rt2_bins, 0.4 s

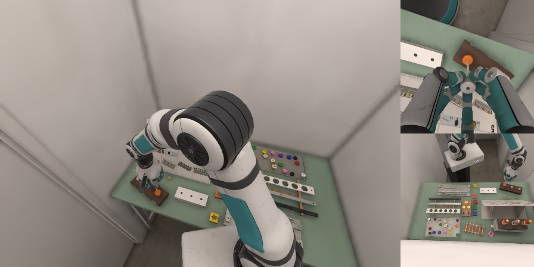R 421 340 175, 0 0 -100, 88 47 0, 20, tips 0 -18 146, 18 -6 147, 11 15 146, -10 14 147, -16 -5 146. Base. Camera 22 178 877, 69 -10 -72, -14 -99 0

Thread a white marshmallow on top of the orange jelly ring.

0 128 128 117 128 128 128 247 128 128 128 128 128 128 128 128 128 128 128 128 128 128 128 128 128 128
